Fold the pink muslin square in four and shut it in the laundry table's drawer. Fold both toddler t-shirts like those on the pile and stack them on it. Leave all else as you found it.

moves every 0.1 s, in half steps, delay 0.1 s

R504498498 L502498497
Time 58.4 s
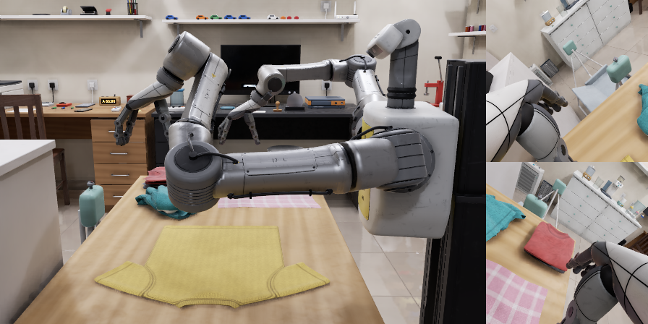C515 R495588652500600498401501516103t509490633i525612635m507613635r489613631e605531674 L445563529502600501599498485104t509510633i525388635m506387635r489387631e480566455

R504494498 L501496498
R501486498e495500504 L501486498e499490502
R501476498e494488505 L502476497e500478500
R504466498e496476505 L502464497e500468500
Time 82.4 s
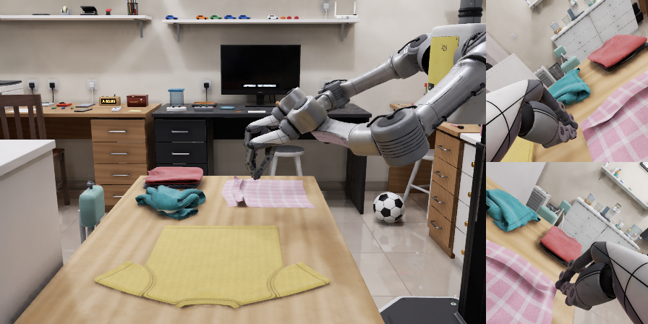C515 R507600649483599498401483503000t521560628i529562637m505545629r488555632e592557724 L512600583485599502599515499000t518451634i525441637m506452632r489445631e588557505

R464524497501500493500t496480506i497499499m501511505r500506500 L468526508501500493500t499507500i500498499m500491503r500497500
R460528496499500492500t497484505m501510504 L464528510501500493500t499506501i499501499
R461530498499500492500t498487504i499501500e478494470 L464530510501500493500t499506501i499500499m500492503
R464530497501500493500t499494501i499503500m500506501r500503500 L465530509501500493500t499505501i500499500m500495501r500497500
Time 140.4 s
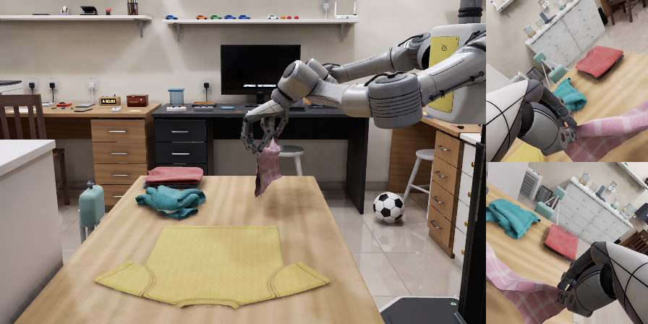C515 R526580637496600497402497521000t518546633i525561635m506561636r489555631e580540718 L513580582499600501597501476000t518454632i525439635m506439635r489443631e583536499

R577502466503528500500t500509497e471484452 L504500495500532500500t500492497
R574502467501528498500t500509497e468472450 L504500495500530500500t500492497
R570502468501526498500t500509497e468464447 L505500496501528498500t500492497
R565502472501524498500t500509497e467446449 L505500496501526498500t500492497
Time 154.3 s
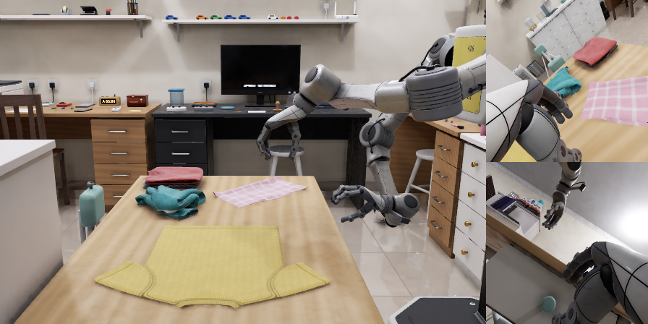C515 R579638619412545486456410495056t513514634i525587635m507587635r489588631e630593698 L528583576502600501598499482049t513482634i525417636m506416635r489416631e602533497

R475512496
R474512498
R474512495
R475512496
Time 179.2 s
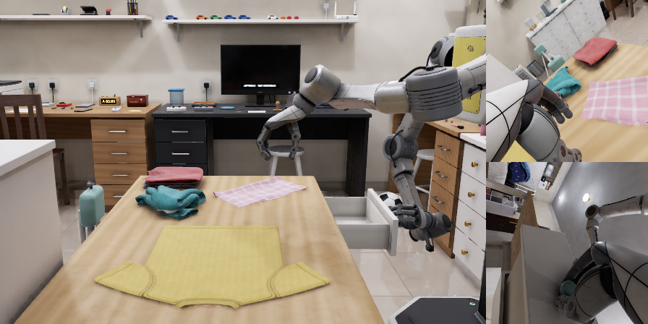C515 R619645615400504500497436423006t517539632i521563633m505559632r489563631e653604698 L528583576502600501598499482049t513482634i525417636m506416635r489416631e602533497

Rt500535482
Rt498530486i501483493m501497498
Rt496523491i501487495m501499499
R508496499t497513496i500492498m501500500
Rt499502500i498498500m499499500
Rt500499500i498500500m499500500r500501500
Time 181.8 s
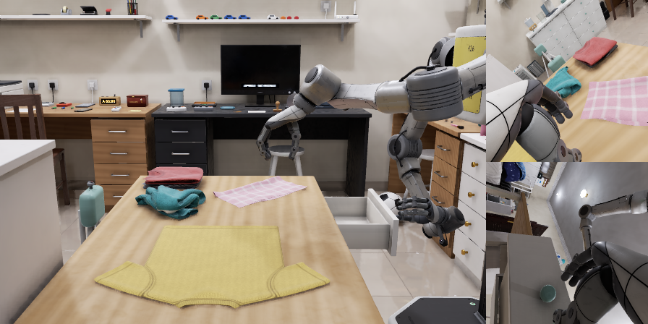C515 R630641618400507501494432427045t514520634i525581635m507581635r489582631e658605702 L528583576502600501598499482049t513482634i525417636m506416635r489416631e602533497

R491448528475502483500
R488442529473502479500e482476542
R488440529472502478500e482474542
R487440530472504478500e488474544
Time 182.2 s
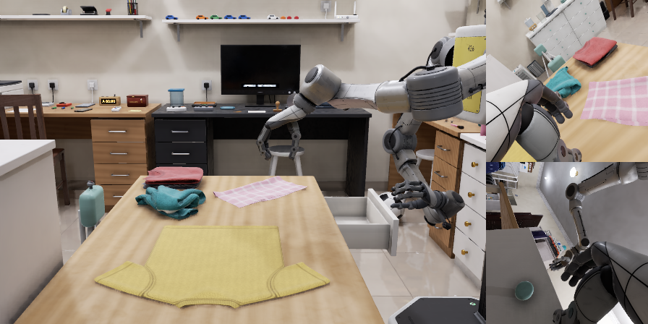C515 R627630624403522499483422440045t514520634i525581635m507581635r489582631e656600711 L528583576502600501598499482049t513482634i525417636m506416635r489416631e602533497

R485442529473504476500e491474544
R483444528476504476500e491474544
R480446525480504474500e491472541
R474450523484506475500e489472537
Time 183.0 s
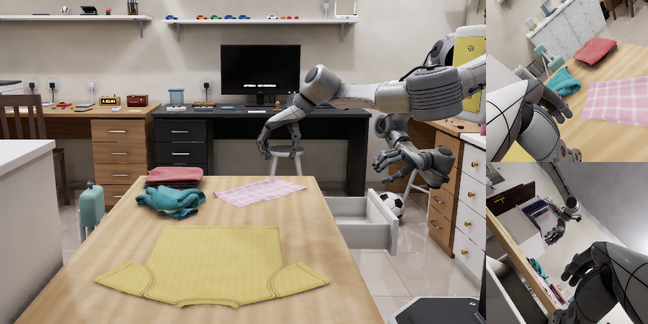C515 R615610634419559495446423465045t514520634i525581635m507581635r489582631e651588728 L528583576502600501598499482049t513482634i525417636m506416635r489416631e602533497

R438458515493504467500e463460527
R432462516494506465500e458454525
R428464515494506465500e453450522
R423466514494506465500e447444519
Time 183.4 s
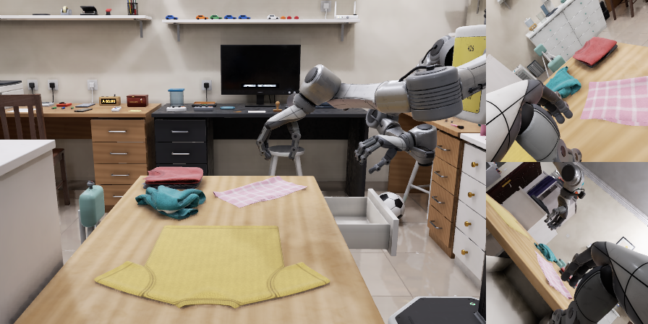C515 R601604637437578495427439470045t514520634i525581635m507581635r489582631e644580733 L528583576502600501598499482049t513482634i525417636m506416635r489416631e602533497

R419468513494504465500e441438517
R415470512496504466500e439432516
R413472511497504468500e440428512 L503498502
R413472508498504470500e444426510 L502500507500498500500
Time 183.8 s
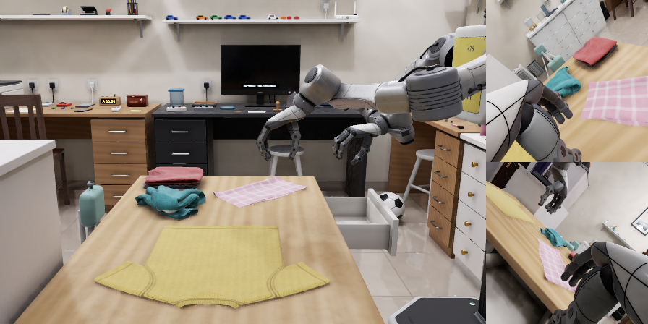C515 R584599640460591493412459474045t514520634i525581635m507581635r489582631e632567737 L528583576502600501598499482049t513482634i525417636m506416635r489416631e602533497

R413478508497504475500e451432505 L502504514500494500500
R414484506498502480500e458440502 L500508520500492500500
R415490505498498486500e463446499 L499512527499490502500
R416494500499494492500e468456495 L500516533500488503500
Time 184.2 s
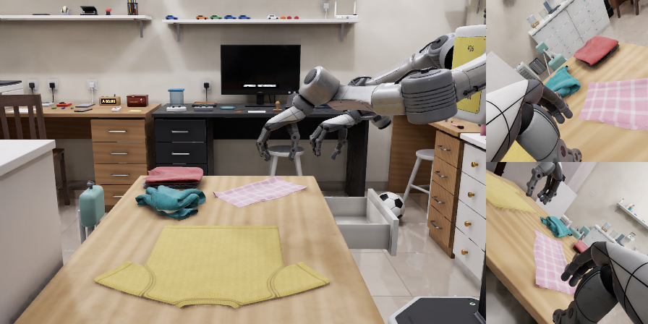C515 R566596641477597492406476476045t514520634i525581635m507581635r489582631e621553738 L528585580502600501599498487049t513482634i525417636m506416635r489416631e600534500

R414500496502488494500e467462490 L500520536500486503500
R412502492504480495500e467462487 L498522539499484502500
R410504488504474495500e464458482 L498524542499484502500
R410506488504468495500 L498524544500484503500
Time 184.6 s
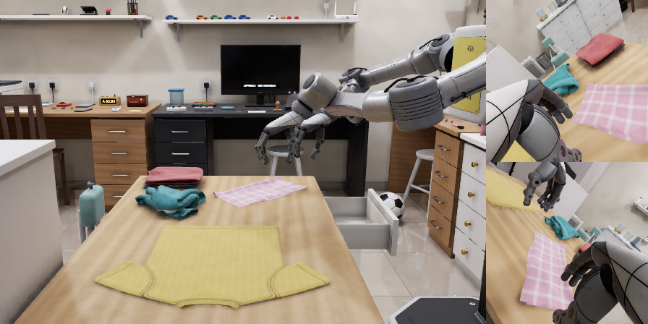C515 R548597640484598492408482465045t514520634i525581635m507581635r489582631e614544736 L527589588500600501600500498049t513482634i525417636m506416635r489416631e597539508

R414506486504466495500 L500524543500484503500
R418504484505464496500 L499524540499484502500
R421506484505464496500 L499524537499486502500
R424508484504462495500t500501500r500499500e446432445 L500524536500488503500
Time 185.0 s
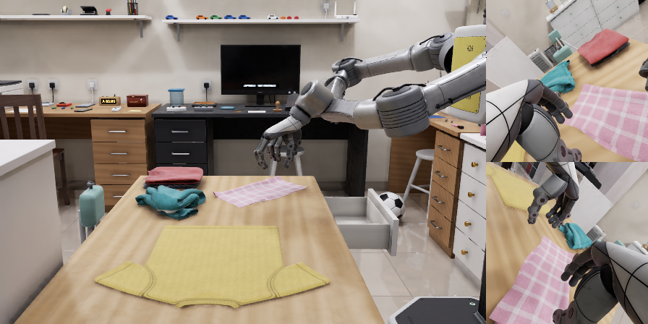C515 R531599636490599492419488442045t514520634i525581635m507581635r489582631e605534730 L527595597499600501600501509049t513482634i525417636m506416635r489416631e594545518

R430510483504462495500e440418428 L500526533502488501500
R440510483504466498500e439408412 L501522528500490500500
R450506489503474500500e448412411 L501516521499492502500
R461502495503482500500e459430412 L503514515500494503500e498510519
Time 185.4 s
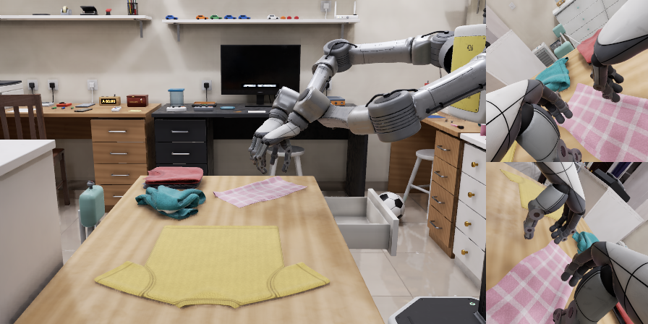C515 R518602631496600493437492423044t514521634i525581635m507581635r489582632e593517716 L526600604499600501598501518049t513482634i525417636m506416635r489416631e592549528

R467500494506484499500e472472432 L503514512502496501500e497512520
R467502487506482499500i500499500e483528454 L501512511500496500500e498508519
R465510483505478496500e488578460 L503518510499496502500
R467516487504478495500 L501522508
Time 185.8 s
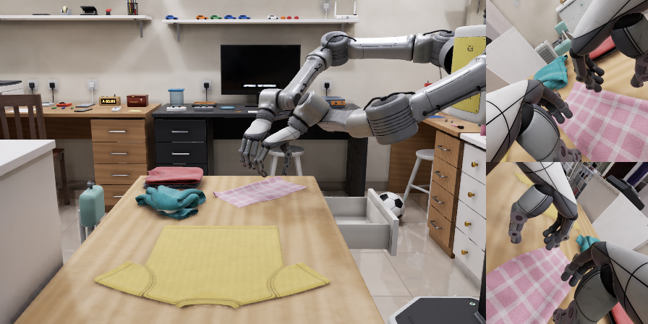C515 R510603629498600495448494415044t514521634i525581635m507581635r489581632e588511703 L526604607498600501598502521049t513482634i525417636m506416635r489416631e591551532

R476518492502482497500 L502524504500498500500
R489520494501488498500 L503524500
R500522497 L502524497
R503526500 L501522498
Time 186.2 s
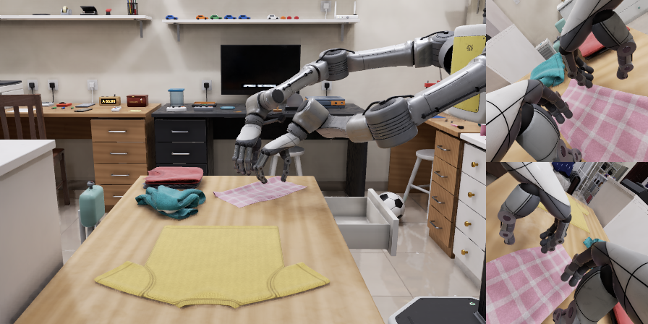C515 R505608627501600496458497409044t514521634i525580635m507581635r489581632e586525696 L526609607498600501597502522049t513482634i525417636m506416635r489416631e592553534

R504526501 L503518500
R503522502 L503512500
L501506498
hold
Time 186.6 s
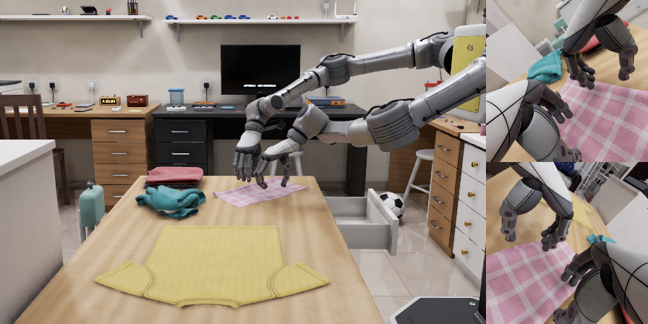C515 R505613628501600496458497409044t514521634i525580635m507581635r489581632e587529694 L526613607498600501597502522049t513482634i525417636m506416635r489416631e593556534

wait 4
R504498498
hold
R504496498
R504496498
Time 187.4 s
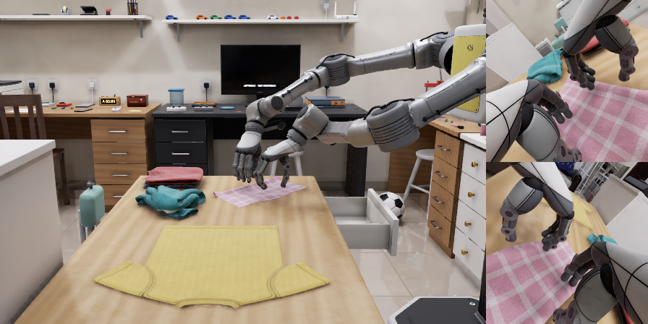C515 R505613627501600496458497409044t514521634i525580635m507581635r489581632e587529694 L526613607498600501597502522049t513482634i525417636m506416635r489416631e593556534

hold
L503498500
R504502498 L503502500
R504510498 L503510500
R506516499 L503516500
R506518499 L501518498
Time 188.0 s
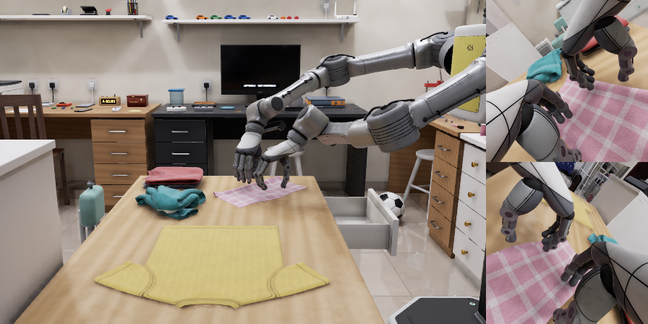C515 R505615627501600496458497409044t514521634i525580635m507581635r489581632e587530694 L526614607498600501597502522049t513482634i525417636m506416635r489416631e594557534

R506518499 L500518500
R506518499 L502518501
R506514499 L503516500
R504510498 L503512500
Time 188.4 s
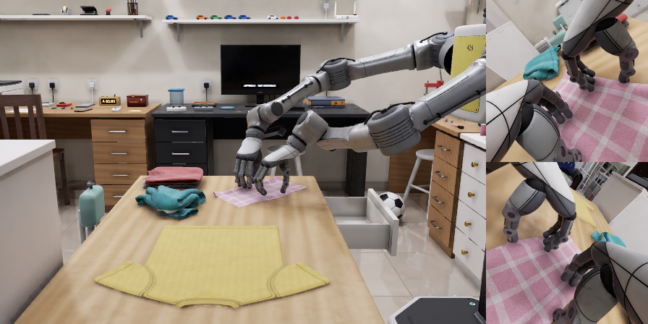C515 R506619627501600496458497409044t514521634i525580635m507581635r489581632e587534692 L526618607498600501597502522049t513482634i525417636m506416635r489416631e595559535

hold
Ri500499500m500499500r500499500 Lt500499500i500501500m500501500r500501500
R503504500t500499500m500500501r500497500 L500502500t500499500r500504500
Rt500505500i499497500m500499500r500494500 L498502499t500493499i500504499m500502499r500506500
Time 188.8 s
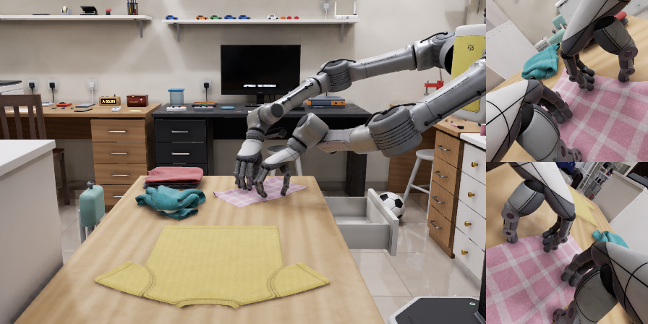C515 R506620627501600496458497409044t514520634i525580635m507581635r489581632e587535692 L526620607498600501597502522049t513482634i525417636m506416635r489416631e595559536

Rt501511499i499494499m500497499 L498502499t501487498i500507499m500503499
Rt501515498i499492499m500496499 L497502498t501485498i499508499m500504499r500503500
Rt501514498i500493499m500496499r500498500 Lt500488498i499507499m500504500r500503500
Rt500510498i500495499m500495499r500497500 L498500499t500492499i500506499m500505500r500504500
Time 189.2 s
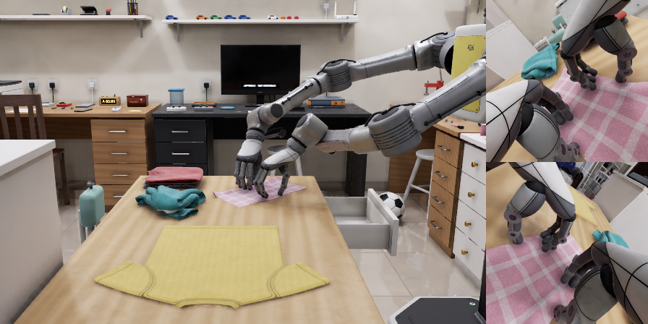C515 R506620627501600497458497409032t515528633i524574635m507578635r489576631e587535691 L525620607498600501597502522034t515472632i525424635m506420634r489422631e595559536

Rt500506499i500496499m500495499r500496500 L498498499t499494499i500505499m500505500r500504500
Rt499505499i500496499m500495500r500496500 L498498499t499496500i500504500m500504500r500504500
Rt499504499r500496500 L498498499t499496500i500504500m500504500r500504500
Rt499503500i500496500m500497500r500497500 L498498499t499496500i500504500m500504500r500504500
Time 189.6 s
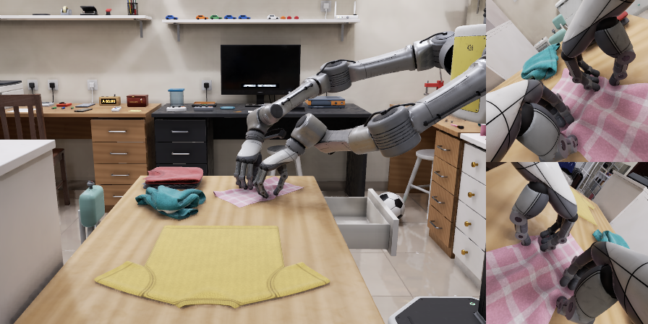C515 R506621627501600496458497409017t517538631i524569634m507573634r489572631e587535691 L524620607498600501597502522019t517463631i524430634m506425634r489427631e595559536

Rt499503500m500497500r500497500 L498498499t499496499i500504500m500504500r500504500
Rt499503500i500497500m500497500 L498498499t499496499i500504500m500504500r500504500
Rt499504499i500496499m500497500r500497500 Lt499496499m500504500
Rt499504499m500497500r500497500 L500498497t499496499i500503499r500503500
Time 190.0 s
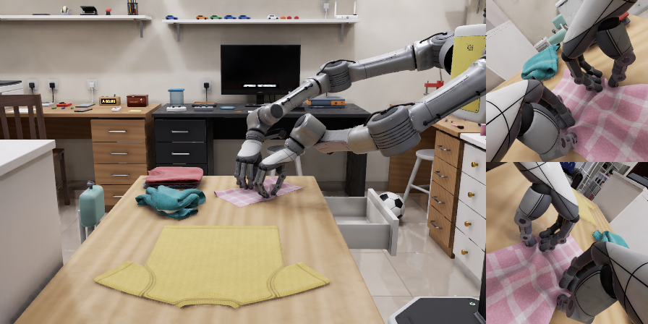C515 R506621627501600496458497409011t517541631i524566634m507570634r489568631e587535692 L524620607498600501597502522011t517459631i524435634m506429634r489432631e595559536

Rt499503499i500496500m500497500 L498498499t499496499i500503499m500504499r500503500
Rt499503500m500497500r500498500 L498498499t499497499r500503500
Rt499503500m500497500r500498500 Lt499498500i500502500
R504498501t499503500i499497500m500497500r500498500 Lt499498500m500502500
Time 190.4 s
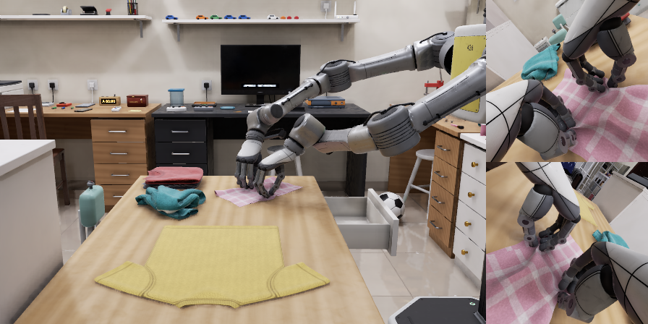C515 R506621627501600496458496409005t518544631i524562634m507567634r489565631e587535692 L523620607498600501597502522003t518455630i524438633m506434634r489436631e595559536

Rt499504499i499496499m500497500r500497500 Lt499498500r500501500
R504496501t499504499m500497500r500497500 L501496498t499498500i500502500r500502500
Rt499504499i500496499m500497500r500497500 Lt499497499i499503499m500502500
R503494500t499503499 L500496500t499497499r500502500
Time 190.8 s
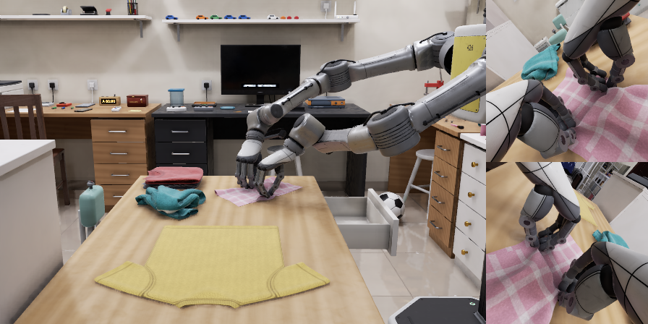C515 R506620627501600496458497409000t518546631i524560633m507564634r489562632e587535692 L523620606498600501597502522001t518454631i524439634m506436634r489437631e595559536

R504490498t499503499m500498499r500498500 L503492500t499497499i499504499m500502500e494492501
R504486498t499503499i500497499m500498499e495488491 L503486500t499497499r500501500
R503478500t499503499e493484492 L504478498t499496499r500501500
R502470501t499503499r500499500e497486500 L504472498t499496499i500504499m500501500r500501500
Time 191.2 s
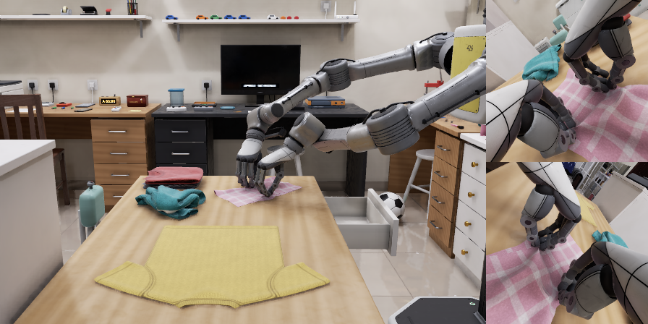C515 R506619627501600496458497409000t518547631i524558633m507561633r489559632e587533692 L523619606498600501597502522000t518454631i524439634m506438634r489439631e594558536

R503464500t499504499i499497499m500499500 L504468498t499495499r500501500
R503462500t499504499 L501464498t500495499i500505499m500501500r500501500
R503462500t498492503i500503502m500501502r500497500 L501462498t500495499m500501500r500501500
R502466501t499496503i501500502m500499502 L504464501t500495498i499506498m500502500r500502500
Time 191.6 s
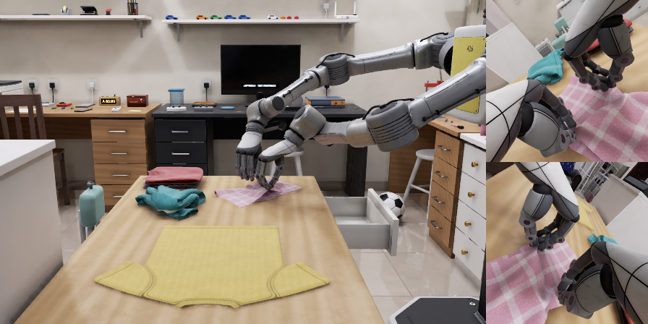C515 R506613627501600496458497409000t518548631i524559634m507560633r489558632e586528694 L523612606498600501597502522000t518454632i524439634m506438634r489440631e593555534

R504472501i501498501m500498501 L504470501t500494498
R506478499t500502501i500495500m500495500 L503476500t500494498i499507498m500502500
R506486499t500503501i500495500m500495500 L501486498t500494498r500501500
Rt500504499i499497499m500499500 L501494498t500493498
